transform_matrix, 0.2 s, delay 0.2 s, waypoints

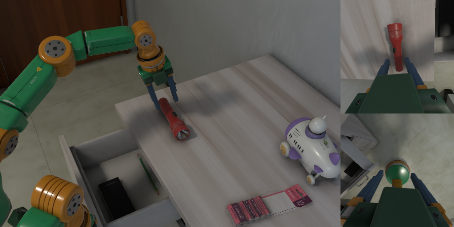R 327 37 254, 0 0 -100, 0 -100 0, 80. L 313 551 234, 19 15 -97, -76 -61 -24, 44. Camera 560 -192 902, -22 70 -67, 95 30 0
right matrix: 1.000 0.001 -0.002 0.327 0.001 -1.000 -0.002 0.037 -0.002 0.002 -1.000 0.254; gripper: 0.080
left matrix: 0.626 -0.756 0.191 0.313 -0.780 -0.608 0.147 0.551 0.005 -0.241 -0.970 0.234; gripper: 0.044

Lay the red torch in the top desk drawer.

right matrix: 1.000 0.001 -0.001 0.327 0.001 -1.000 -0.001 0.038 -0.001 0.001 -1.000 0.254
left matrix: 0.629 -0.753 0.193 0.313 -0.777 -0.613 0.143 0.551 0.010 -0.240 -0.971 0.232
